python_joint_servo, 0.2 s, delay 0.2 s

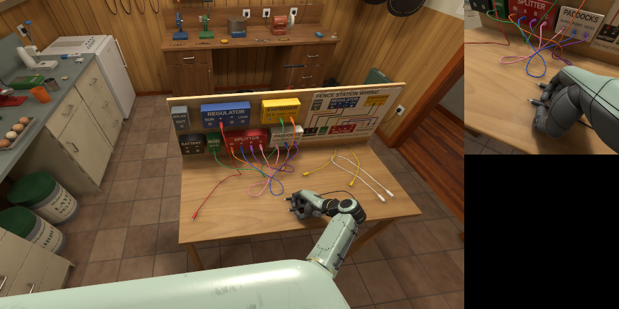R joints -41 22 71 42 -83 -42, 365 472 -3, -41 0 -91, -1 100 0, 4, tips 23 39 128, 24 71 130, 7 52 90, -13 48 79. Torso joints 729. Base. Head 83 48. Camera 39 78 847, 8 66 -74, 99 -12 0
arm.servo_j([-0.723, 0.383, 1.236, 0.734, -1.455, -0.737])
arm.gripper.move(0.004)
arm.move_thumb(0.023, 0.039, 0.128)
arm.move_index(0.024, 0.071, 0.130)
arm.move_middle(0.007, 0.052, 0.090)
arm.move_ring(-0.013, 0.048, 0.079)
torso.move(0.729)
base.move(0.000, 0.000, 0.000)
head.move(1.452, 0.839)

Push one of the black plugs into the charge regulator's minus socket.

arm.servo_j([-0.724, 0.383, 1.230, 0.735, -1.450, -0.740])
arm.gripper.move(0.001)
arm.move_thumb(0.023, 0.040, 0.129)
arm.move_index(0.024, 0.068, 0.130)
arm.move_ring(-0.014, 0.048, 0.079)
